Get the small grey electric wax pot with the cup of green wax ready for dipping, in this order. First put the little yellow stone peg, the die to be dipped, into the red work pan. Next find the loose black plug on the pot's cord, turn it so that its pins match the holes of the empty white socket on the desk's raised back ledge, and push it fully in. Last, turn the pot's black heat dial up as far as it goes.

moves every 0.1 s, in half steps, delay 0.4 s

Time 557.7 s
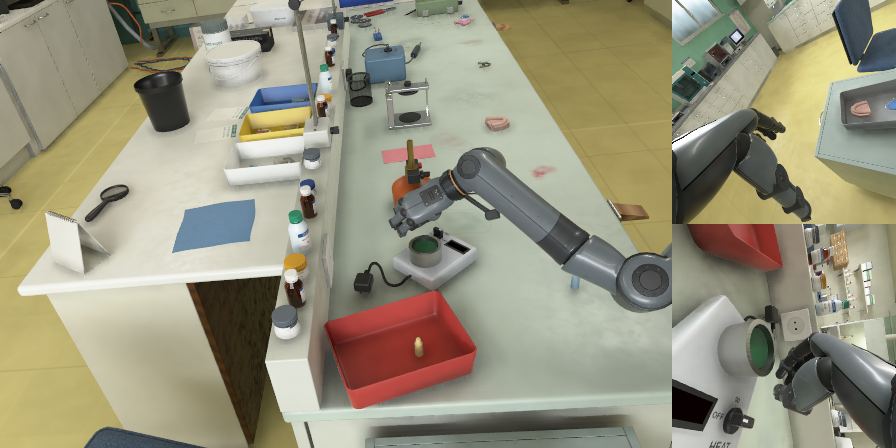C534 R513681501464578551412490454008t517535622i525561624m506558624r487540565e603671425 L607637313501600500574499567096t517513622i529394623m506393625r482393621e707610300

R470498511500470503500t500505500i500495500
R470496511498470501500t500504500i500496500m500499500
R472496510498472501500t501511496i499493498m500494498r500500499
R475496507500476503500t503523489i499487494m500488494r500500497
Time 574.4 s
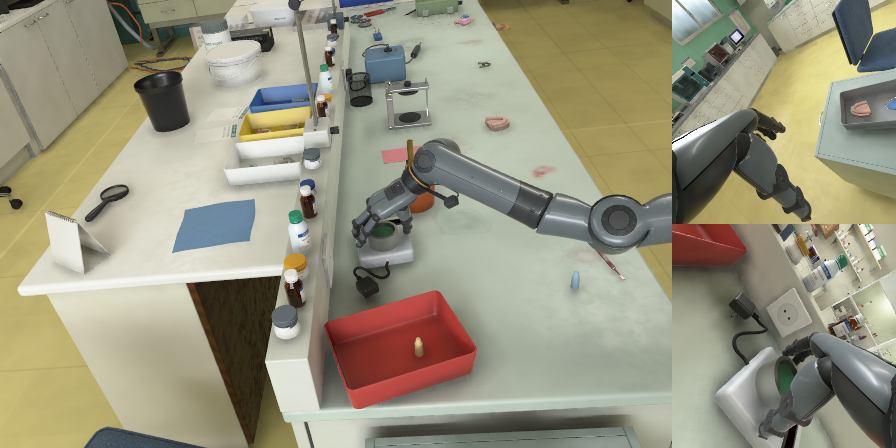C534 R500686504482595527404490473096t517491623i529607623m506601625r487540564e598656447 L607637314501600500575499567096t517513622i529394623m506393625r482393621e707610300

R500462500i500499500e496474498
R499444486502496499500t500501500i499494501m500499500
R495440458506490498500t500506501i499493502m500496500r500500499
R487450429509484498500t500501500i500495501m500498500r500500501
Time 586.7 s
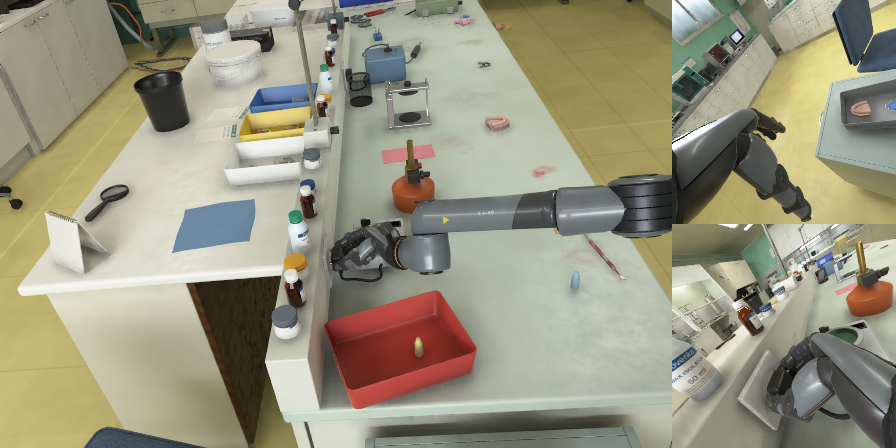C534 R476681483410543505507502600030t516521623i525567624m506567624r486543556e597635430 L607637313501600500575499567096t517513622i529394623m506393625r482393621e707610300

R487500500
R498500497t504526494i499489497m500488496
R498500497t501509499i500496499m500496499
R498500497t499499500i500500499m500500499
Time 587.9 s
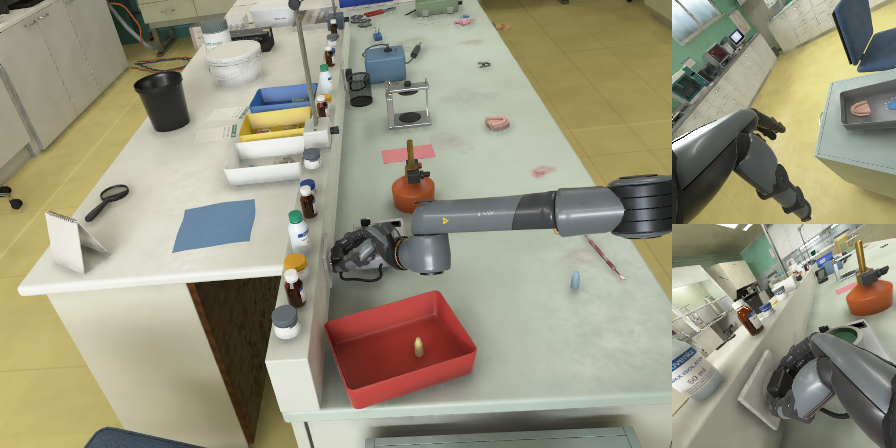C534 R476681482410543505506502600035t514517623i526569624m506570625r486543556e597634429 L607637313501600500574499567096t517513622i529394623m506393625r482393621e707610300

Ri501507501m500499501r500499504
R504500502r500499503
R521502501
R537502498t501502500i500499500m500498500
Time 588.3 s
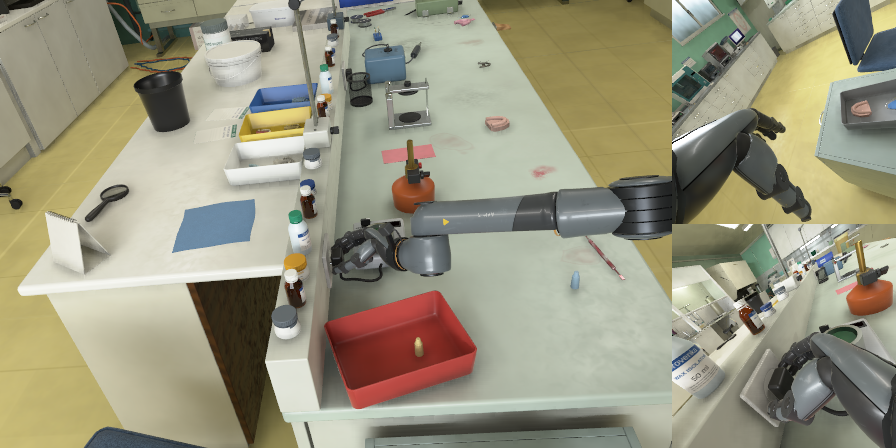C534 R476681482410543505506502600047t515514623i526576624m506579624r487542561e597634428 L607637313501600500574499567096t517513622i529394623m506393625r482393621e707610300

R538504493500504500500i500496500r500500501
R531506491502510499500t501504501m500496500
R522510493502514499500t500504500i500495500m500494500
R515510496500514500500t500504500i500495500m500495500
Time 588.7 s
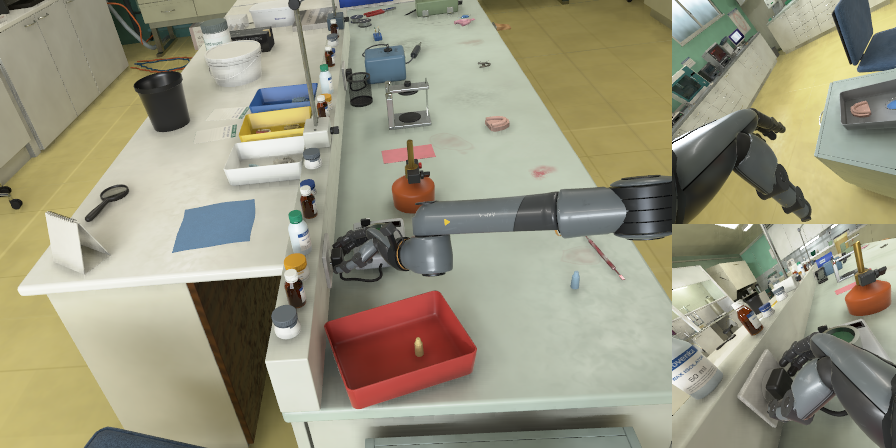C534 R478681482410543505506502600049t516515623i527584625m506578625r487540566e598633426 L607637314501600500575499567096t517513622i529394623m506393625r482393621e707610300

R506506498500508500500t500504500i500495500m500494500
Ri500495500m500494500
Rt500503500i500495500m500494500
Rt500504500i499495500m500494500
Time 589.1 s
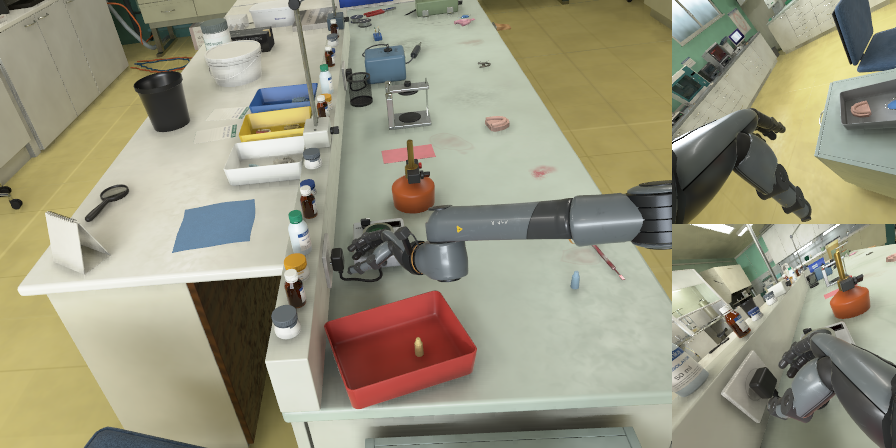C534 R485683481410543511512501599042t517518624i527580625m506574625r487540567e600631417 L607637313501600500574499567096t517513622i529394623m506393625r482393621e707610300

Rt500504500i499495500m500494500
Rt500504500i499495500m500494500
Rt500504500i499494500m500494500
Rt500504500i499494500m500494500
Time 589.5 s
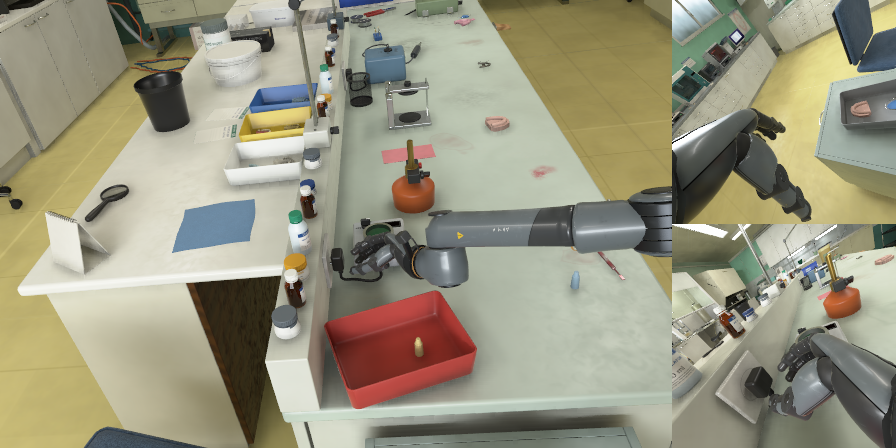C534 R485683480411543514516501599031t517522624i526573625m506567625r487540567e600633416 L607637314501600500574499567096t517513622i529394623m506393625r482393621e707610300

Rt500504500i499494500m500494500
Rt500505500i499494500m500494500
Rt500505500i499494500m500495500
Rt500505500i499494500
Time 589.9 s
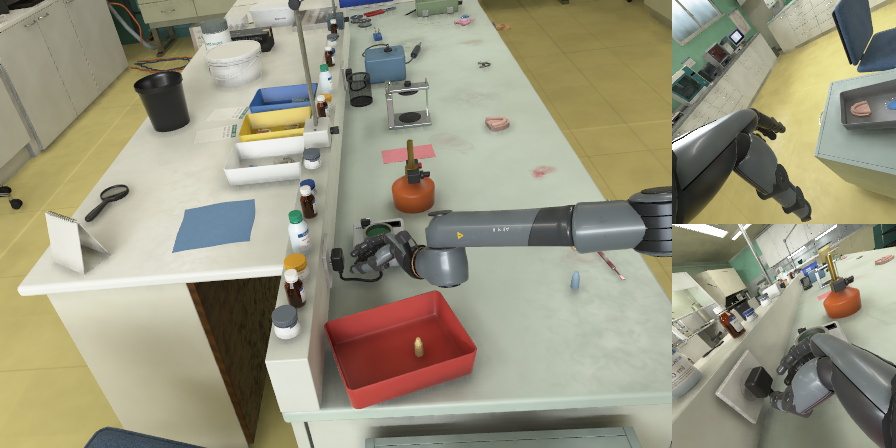C534 R485683480411543514516501599020t517527624i525567625m506560625r487540567e600633416 L607637313501600500575499567096t517513622i529394623m506393625r482393621e707610300

Rt500505500i499494500
Rt500505500i499494500
Rt500505500i500495500
Rt500505500
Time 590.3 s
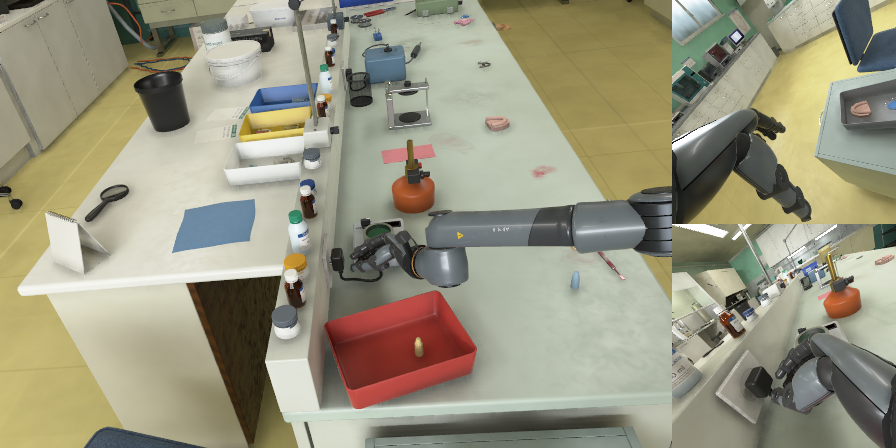C534 R485683480411543514516501599010t517531624i525561625m506553625r487540567e600633416 L607637313501600500574499567096t517513622i529394623m506393625r482393621e707610300

Rt500501499i500497499m500499499
Rt501509496i500494497m500495497r500500499
Rt502519492i499490495m500491495r500500497
Rt504530486i499485493m500487492
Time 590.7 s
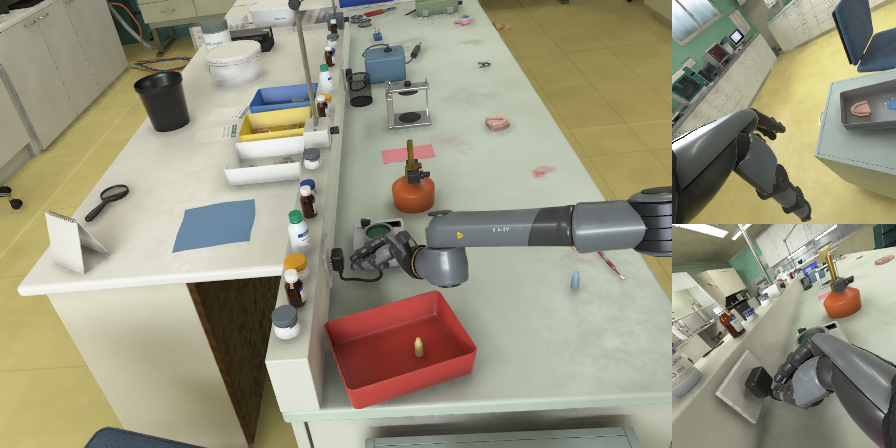C534 R485683480411543514516501599000t517537624i524553625m506551625r487540567e600633416 L607637313501600500574499567096t517513622i529394623m506393625r482393621e707610300

Rt504529486i499484493r500500497
Rm500489493r500500497
R499500498r500500497
R490498500i499483492r500500497
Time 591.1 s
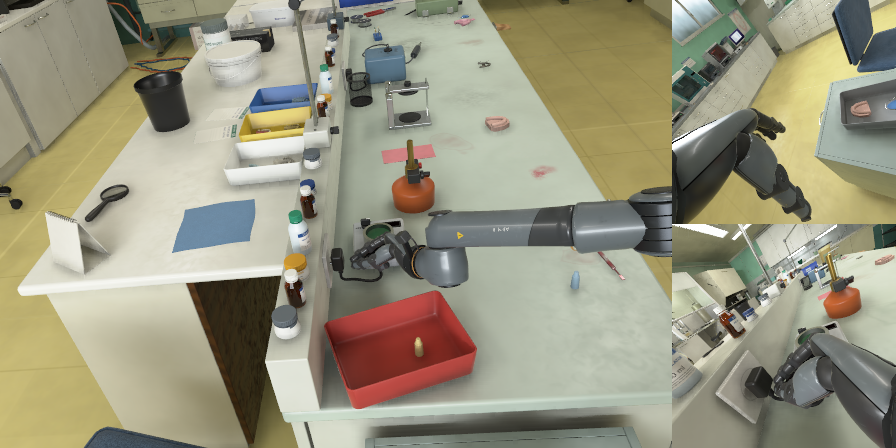C534 R485683480411543514516501599000t517541622i524551624m506548623r487540566e600633416 L607637313501600500574499567096t517513622i529394623m506393625r482393621e707610300

R483498504r500500497
R484500505
R487500503r500501497
R487498500
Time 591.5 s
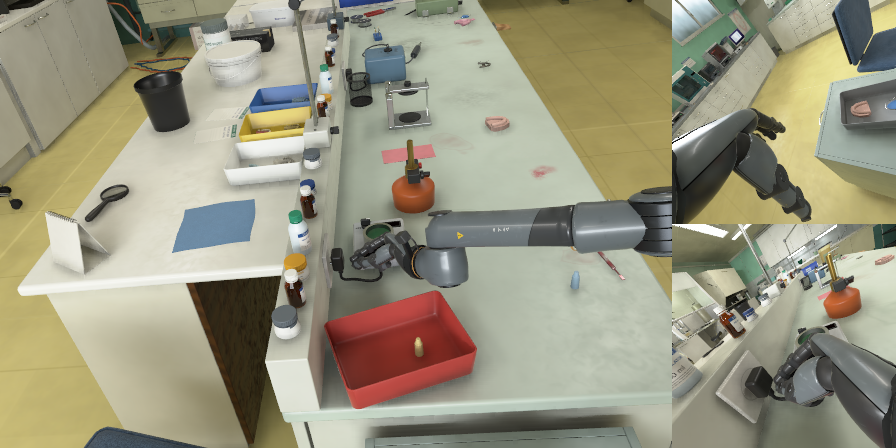C534 R485683480411543514516501599000t517544622i524552625m506547623r487540562e600633416 L607637313501600500574499567096t517513622i529394623m506393625r482393621e707610300

R483500501
R479500499498500501500r500501499
R475500497r500501499
R470500498r500501499
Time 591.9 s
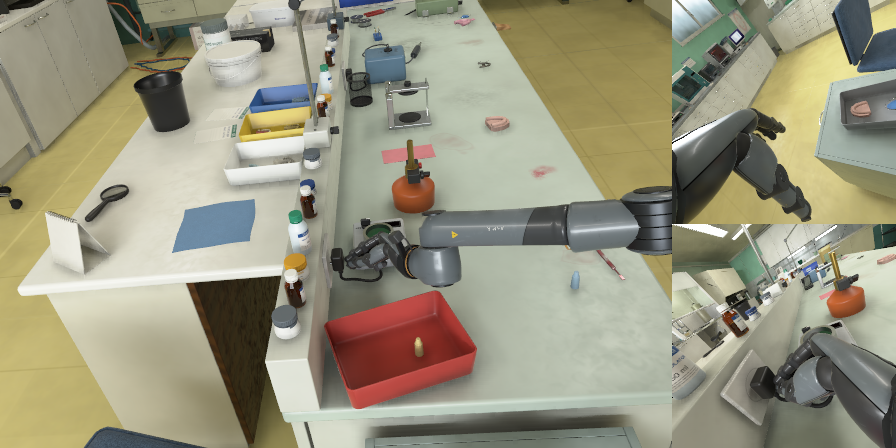C534 R482683481411543514516501599000t516544622i524551624m506547623r487540559e599635420 L607637314501600500575499567096t517513622i529394623m506393625r482393621e707610300

R496506501500500500500i499486493
Rt505523489i499490495m500493495r500500501
Rt502509497i500497498m500500499r500499505
Rt501498501i500504501m500507502r500500507
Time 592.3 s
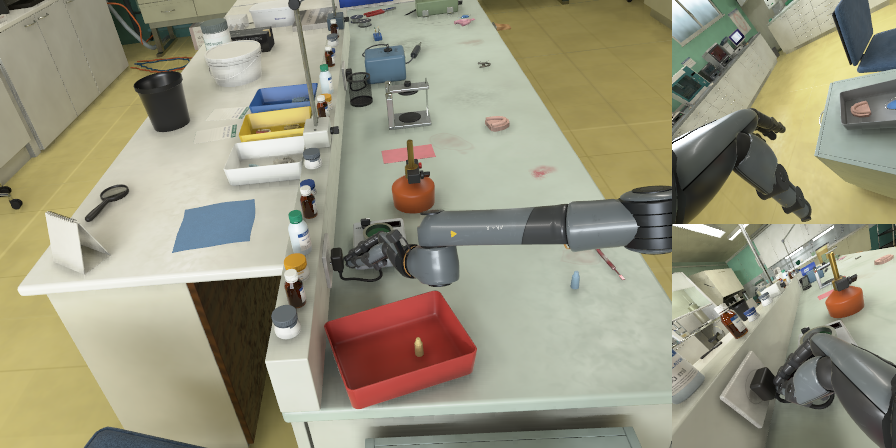C534 R482683482411543516518502598000t516543622i524549624m506547623r487542557e599636422 L608637313501600500575499567096t517513622i529394623m506393625r482393621e707610300

R496502501t501495502i500504501m500507502r500498509
Rt501496501i500504500
R497502500i500505501
R499502498i501506501
